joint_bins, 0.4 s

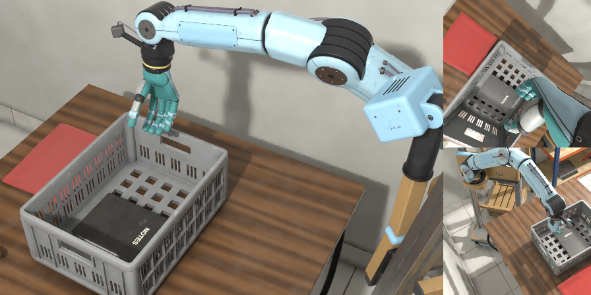R joints -74 50 -33 57 34 78 90, 564 609 1016, -49 51 -70, 49 -51 -71, 63, tips 15 8 124, 21 87 125, 4 86 125, -12 87 122, -28 90 109. Torso joints 580. Camera -519 763 1935, 70 -22 -67, -29 -96 2

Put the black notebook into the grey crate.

128 127 128 126 127 130 129 213 128 125 128 128 131 128 128 131 128 128 131 128 128 130 127 128
